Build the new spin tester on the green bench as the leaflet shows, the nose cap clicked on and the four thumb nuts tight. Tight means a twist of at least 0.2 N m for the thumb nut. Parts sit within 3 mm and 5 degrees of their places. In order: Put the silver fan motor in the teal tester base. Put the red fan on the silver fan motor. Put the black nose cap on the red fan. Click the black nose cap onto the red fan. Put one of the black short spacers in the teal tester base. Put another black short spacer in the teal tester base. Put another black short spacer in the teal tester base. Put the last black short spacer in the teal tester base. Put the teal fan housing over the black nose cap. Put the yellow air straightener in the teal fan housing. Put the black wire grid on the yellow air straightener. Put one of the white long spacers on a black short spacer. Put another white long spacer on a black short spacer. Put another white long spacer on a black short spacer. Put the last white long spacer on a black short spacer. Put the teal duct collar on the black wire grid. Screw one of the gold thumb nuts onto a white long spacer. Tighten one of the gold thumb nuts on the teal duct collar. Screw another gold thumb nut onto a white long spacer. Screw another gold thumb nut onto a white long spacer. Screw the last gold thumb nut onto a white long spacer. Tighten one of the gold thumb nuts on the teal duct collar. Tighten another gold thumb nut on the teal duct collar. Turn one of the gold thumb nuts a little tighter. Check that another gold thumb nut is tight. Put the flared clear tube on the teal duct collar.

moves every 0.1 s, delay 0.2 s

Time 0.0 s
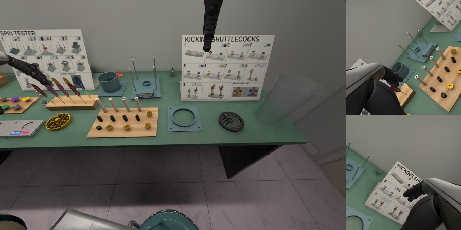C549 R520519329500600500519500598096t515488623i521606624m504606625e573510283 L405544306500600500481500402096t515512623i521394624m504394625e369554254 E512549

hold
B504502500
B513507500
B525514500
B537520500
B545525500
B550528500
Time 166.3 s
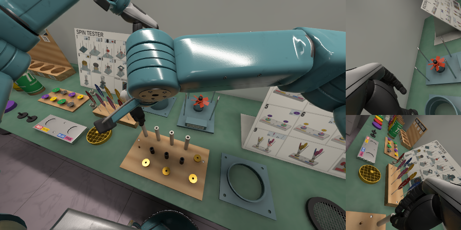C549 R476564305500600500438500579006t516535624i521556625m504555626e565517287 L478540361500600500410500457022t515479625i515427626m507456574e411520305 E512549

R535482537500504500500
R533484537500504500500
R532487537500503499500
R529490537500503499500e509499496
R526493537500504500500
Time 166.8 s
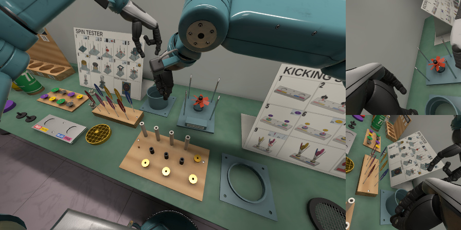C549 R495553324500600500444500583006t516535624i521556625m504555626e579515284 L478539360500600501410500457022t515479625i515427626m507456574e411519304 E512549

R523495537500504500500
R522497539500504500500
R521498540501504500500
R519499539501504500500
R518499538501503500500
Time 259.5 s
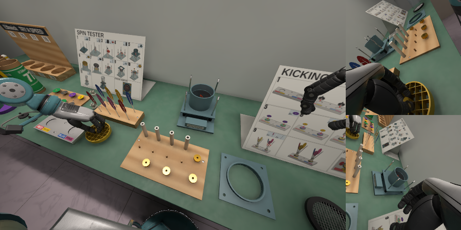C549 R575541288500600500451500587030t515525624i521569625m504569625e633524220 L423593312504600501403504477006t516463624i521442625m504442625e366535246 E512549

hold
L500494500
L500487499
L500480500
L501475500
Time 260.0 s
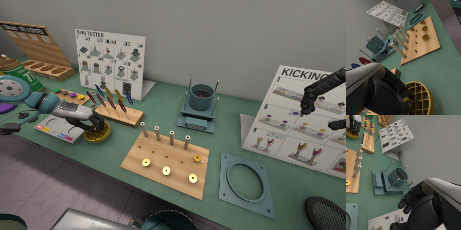C549 R575541288500600500451500587030t515525624i521569625m504569625e633524220 L423591312504600501403504477006t516463624i521442625m504442625e366535246 E512549

L502471500
L503469499
L508469498
L515471496
L525472493
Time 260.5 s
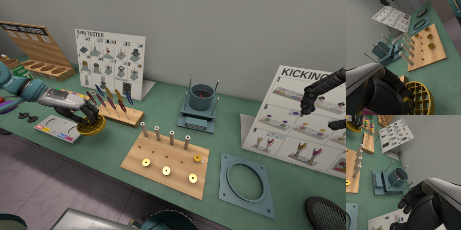C549 R575541288500600500451500587030t515525624i521569625m504569625e633524220 L424577311504600502403504477006t516463624i521442625m504442625e365534246 E512549

L532472491
L536472491
L537472491t500494498i499505498
L537474493
L537477496e511491532
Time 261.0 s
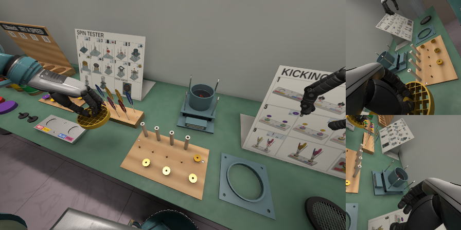C549 R575541288500600500451500587030t515525624i521569625m504569625e633524220 L437562308504600501403504477006t516463624i521442625m504442625e367533253 E512549

L538481501
L538484505500500499500e517486536
L539489511
L539492515
L540496519
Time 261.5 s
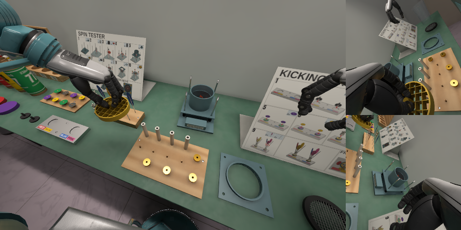C549 R575543288500600500451500587030t515525624i521569625m504569625e633525221 L457552308504600501403504477006t515464624i521442625m504443625e374530272 E512549

L541498522e530491535
L541500523
L540500523501500499500
L540501524
L541501524e537493525
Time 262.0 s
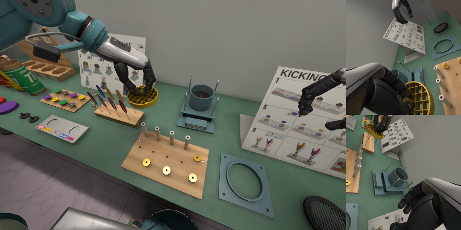C549 R575542288500600500451500587030t515525624i521569625m504569625e633524220 L479549318504600501403504477006t515464624i521442625m504443625e389525291 E512549

L541500524
L541499524
L540498524501500499500
L540500525
L540501525e542497512
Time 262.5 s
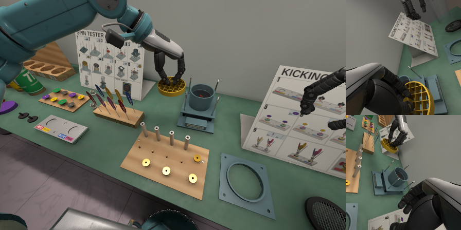C549 R575541288500600500451500587030t515525624i521569625m504569625e633524220 L500548330505600501403505477006t515464624i521442625m504443625e409521304 E512549

L540501524
L537500523501500499500
L533500520
L525504516
L517508511
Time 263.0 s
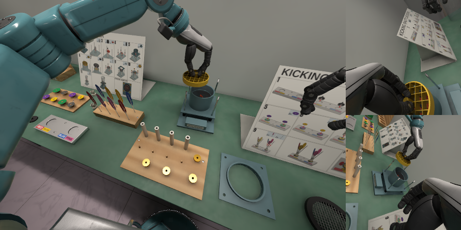C549 R575541288500600500451500587030t515525624i521569625m504569625e633524220 L521548343505600501403505478006t515464624i521442625m504443625e432520310 E512549

L510511507
L506513505
L503516503
L502518501e498506501
L501519500
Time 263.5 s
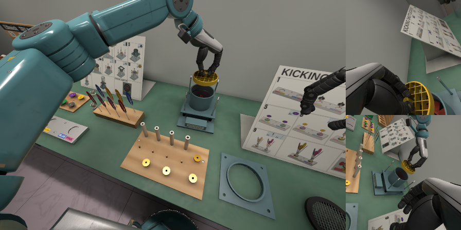C549 R575541288500600500451500587030t515525624i521569625m504569625e633524220 L530553348505600501403506478006t515464624i521442625m504443625e442522311 E512549

L500518500
L499516500
L499512500
L500506500
L500502500
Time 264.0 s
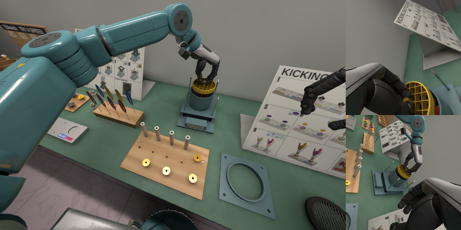C549 R575541288500600500451500587030t515525624i521569625m504569625e633524220 L530562349506600501403506477006t515464624i521442625m504443625e441526312 E512549

hold
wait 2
L500501499
L500502499501500501500
L500503499
L501502499501500501500
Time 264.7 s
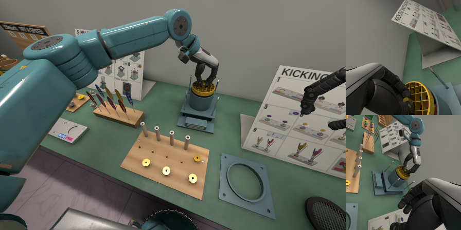C549 R575541288500600500451500587030t515525624i521569625m504569625e633524220 L530564349506600502403506478006t515464624i521442625m504443625e441527312 E512549

L501502500
L500502500
L500502500
L500502500
L500502500
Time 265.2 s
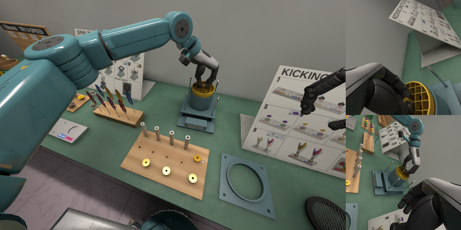C549 R575541288500600500451500587030t515525624i521569625m504569625e633524220 L530565348504600503403505478006t515464624i521442625m504443625e441527312 E512549

L500502500
L500502500
L500503500
hold
hold
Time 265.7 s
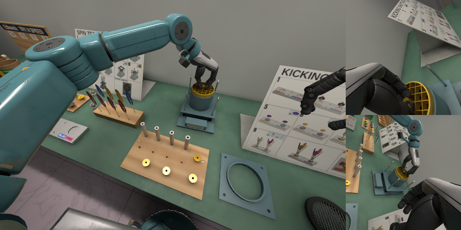C549 R575541288500600500451500587030t515525624i521569625m504569625e633524220 L530567348504600503403505478006t515464624i521442625m504443625e441528312 E512549

hold
L500504500
L500508500
L500510500
L500510500
L499508500
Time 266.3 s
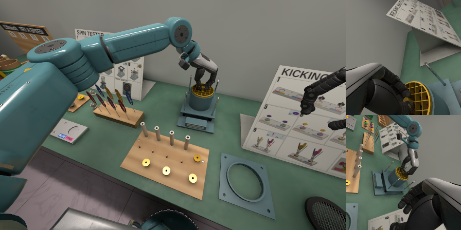C549 R575541288500600500451500587030t515525624i521569625m504569625e633524220 L530569348504600503403505478006t515464624i521442625m504443625e441529312 E512549

L499506500
L500505500
L500504500
L500503500
hold
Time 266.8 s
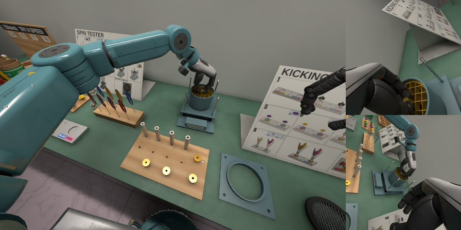C549 R575541288500600500451500587030t515525624i521569625m504569625e633524220 L530572348504600503403505478006t515464624i521442625m504443625e440531312 E512549

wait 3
Lt500497499i500502499m500502499
Lt500501500i500501500m500501500
Li500499500m500499500
Lt500501500i500498500m500498500
Lt500502500i500497500m500497500
Lt500503500i500497500m500497500
Lt500509500i500492500m500493500
Lt500510501i500492501
Lt500510501i500495501
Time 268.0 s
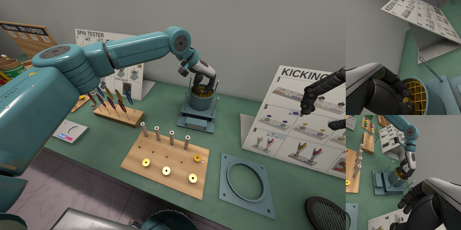C549 R575541288500600500451500587030t515525624i521569625m504569625e633524220 L530573348504600503403505478010t515465624i521440625m504440625e440532312 E512549

hold
Li500501500
L500500500
hold
Lt501502501
hold
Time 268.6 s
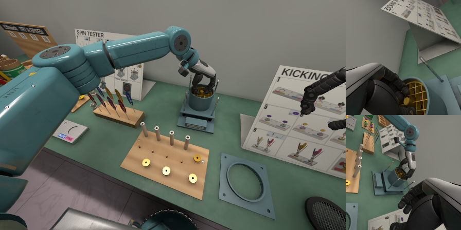C549 R575541288500600500451500587030t515525624i521569625m504569625e633524220 L530573349504600503403505478026t514474624i521433625m504434625e440532312 E512549

Lt502501501
L500497500
L500494499
L500490499e501491499
L500489500t500499500
hold
L500499500t499498499
hold
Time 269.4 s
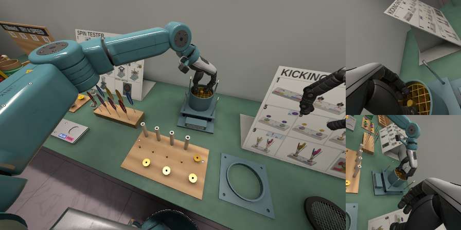C549 R575542288500600500451500587030t515525624i521569625m504569625e633524221 L530570349504600503403505478026t516475625i521433625m504434625e441530312 E512549

L500499500
hold
L500499500
R500501500 L500496500e502506500
R500501500e500496497 L500492500e504509498
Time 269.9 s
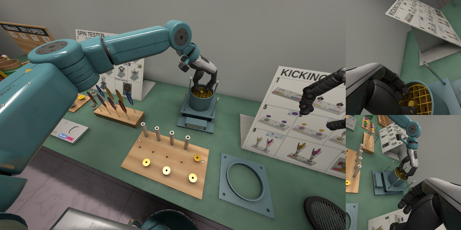C549 R575542288500600500451500587030t515525624i521569625m504569625e633524220 L530570349504600503403505478024t515473624i521433625m504434625e441530312 E512549

Re500493495 L500489500e505506496
Re499490493 L500486499501500500500e506500495
Re499488492 L500485500e506497494
Re499486492 L500482500e508493492
Re499485492 L500480500e509491491
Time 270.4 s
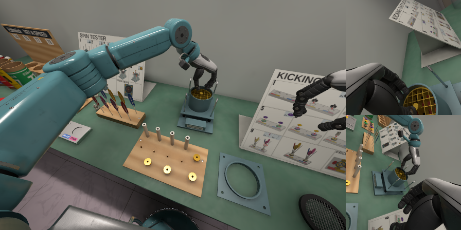C549 R576546290500600500451500587030t515525624i521569625m504569625e634526221 L530569351504600503403505478024t515473624i521433625m504434625e443536313 E512549

R500501500e499484491 L500479500e509488491
Re499483492 L500480500e509487491
Re499483492 L500480500e509486491
Re499484493 L501481500e509486491
Re499485494 L500483500e509487492
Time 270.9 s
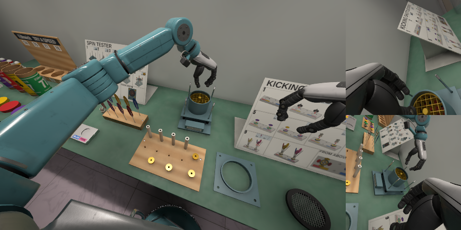C549 R577557295500600500451500587030t515525624i521569625m504569625e634528222 L531569356504600503403505478024t515473624i521433625m504434625e448541314 E512549

R500500500e499487495 L500485500e508489493
R500499500e499488496 L500487501e508491494
R500499500e499491497 L501489501e508493495
L500493500
R500499500e500496499 L500496500e505501497
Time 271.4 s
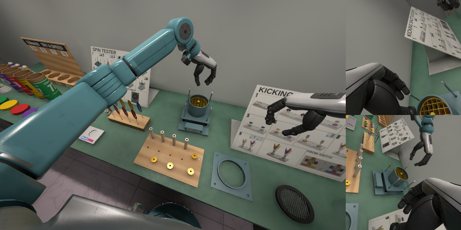C549 R577567299500600500451500587030t515525624i521569625m504569625e635530223 L532570360504600503403505478024t515473624i521433625m504434625e453545314 E512549

R500499500
L500500500
hold
hold
hold
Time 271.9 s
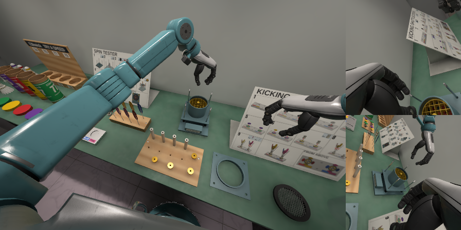C549 R578569300500600500451500587030t515525624i521569625m504569625e634531224 L533571361504600503403505478024t515473624i521433625m504434625e456547313 E512549

E498500
E481502
E452506
E422509
L500499500499500500500 E403511
E405511
